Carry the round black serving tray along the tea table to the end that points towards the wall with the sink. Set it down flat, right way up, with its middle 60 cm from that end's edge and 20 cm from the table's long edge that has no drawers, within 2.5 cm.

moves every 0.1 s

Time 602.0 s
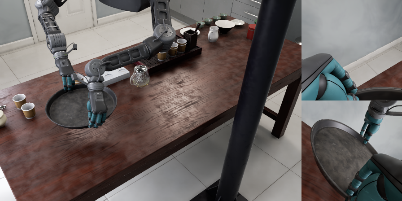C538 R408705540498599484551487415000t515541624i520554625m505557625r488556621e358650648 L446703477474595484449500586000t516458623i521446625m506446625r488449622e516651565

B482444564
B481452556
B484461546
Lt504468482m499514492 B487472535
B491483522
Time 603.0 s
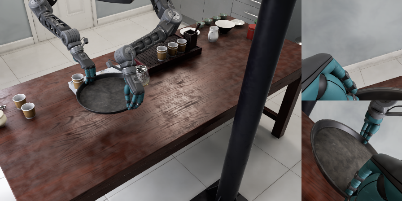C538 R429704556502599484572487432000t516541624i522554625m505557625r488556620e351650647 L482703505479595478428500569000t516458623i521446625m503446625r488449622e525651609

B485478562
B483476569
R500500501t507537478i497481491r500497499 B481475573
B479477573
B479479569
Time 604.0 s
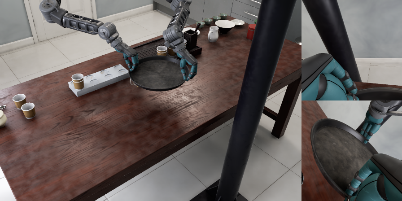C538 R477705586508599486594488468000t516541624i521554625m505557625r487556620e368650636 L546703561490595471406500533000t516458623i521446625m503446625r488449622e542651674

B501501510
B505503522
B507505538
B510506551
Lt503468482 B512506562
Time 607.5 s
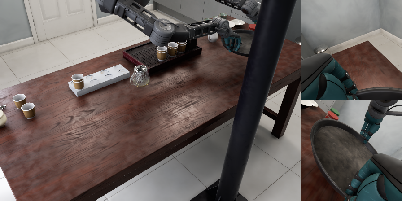C538 R615705636516599499579488560000t516541624i521554625m505557625r488556620e513650574 L673703681518595476421500439000t516458623i521446625m503446625r488450622e578651740

R503526493 L504527493
R503542491 L503542491
R504551492 L504550491
R503554494 L503554494
R502551495 L501553498m502514492
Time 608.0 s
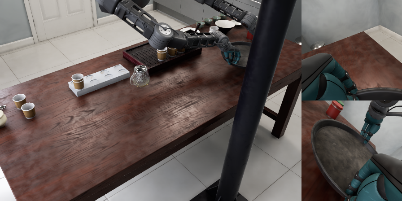C538 R617726633515599499579488560000t516541624i521554625m505557625r488556620e513658581 L676726677518595476421500439000t516458623i521446625m503446625r488450622e576658728

R501545498 L500546500
R501538499t507536479 L500538500
R501528500 L501527500
R501519499 L501518501
R501511500 L501510501
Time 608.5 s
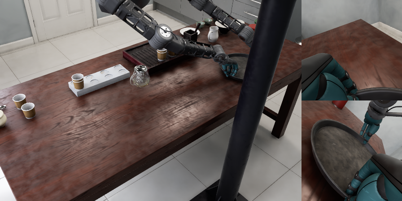C538 R617745632515599499579488560000t516541624i521554625m505557625r488556620e513665593 L675744676518595475420500439000t516458623i521446625m505446625r488450622e574663715

R501506499 L501505501
hold
hold
hold
R499502499500500501500t503520491i499490496m500494497r500498499 L500502501t501484493i499512495m500507496r500504498
R499501499t501500500i500499500m500499500r500499500 L500502500t500499500i500501500m500501500r500501500
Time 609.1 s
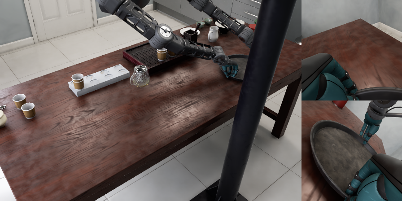C538 R617745632516599499579488561000t516541624i521554625m505557624r488556620e513665594 L676745677519595475420500439000t516458623i521447625m505446625r488450622e574663713

R500500500t500498500i500502500m500502500r500502500 L500500500t500502500i500498500m500498500r500498500
R500497500t500496500i500504500m500505500r500505500 L499498500t500503500i500496500m500496500r500495500
R500493500t500489500i500511500m500511500r500509500e502494493 L499493500500500500500t500510500i500489500m500490500r499482501
R501486500t500477500i500522500m500519501r500516501 L499486499t499524500i500477499m500477499r501476500e504496516
R502475501t500482500i500517500m500514501r500513502 L500476499t499519500i499480499m499482499r501484499
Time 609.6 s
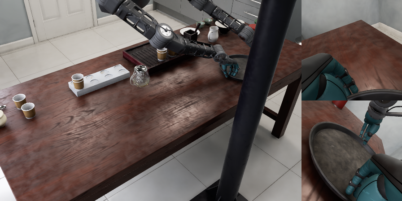C538 R617742632515599499579488560025t516528625i521566625m504569625r488566620e513663591 L676742676519595476421500439023t515471624i522433626m505434625r487433623e574662717

R501465501r500510501 L501466499i499490500m499490500r500490499
R500456500 L500457500r499496500
R499452500 L500453501t500500501
R499457500r500501500 L500458501i500501500
R499468500e501486485 L501468500e505488512
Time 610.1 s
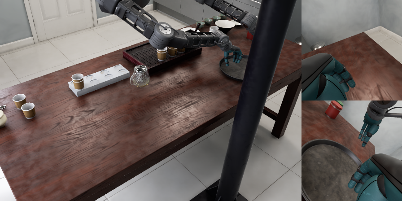C538 R617721632516599499579488560044t515517624i521576625m504576625r487576621e513656579 L676721677519595476421500439044t515483625i521423625m504423625r487423622e577657730

R499483500 L500484500
R500494500 L500495500
hold
hold
hold
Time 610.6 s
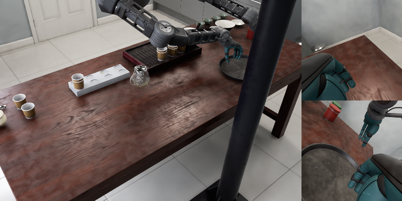C538 R617716632515599499579488560044t515517624i521576625m504576625r487576621e513654577 L676716677519595476421500439043t515482625i521424625m504424625r487423622e577655731

hold
hold
hold
hold
hold
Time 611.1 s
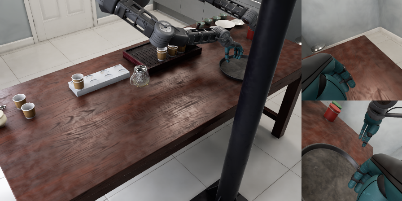C538 R617716632515599499579488560044t515517624i521576625m504576625r487576621e513654577 L676716677519595476421500439043t515482625i521424625m504424625r487423622e577655731

hold
hold
hold
hold
hold
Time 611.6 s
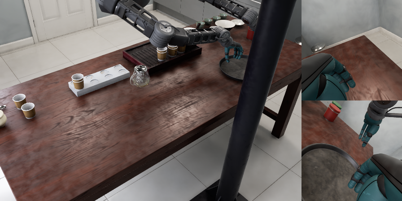C538 R617716632515599499579488560044t515517624i521576625m504576625r487576621e513654577 L676716677519595476421500439043t515482625i521424625m504424625r487423622e577655731

done
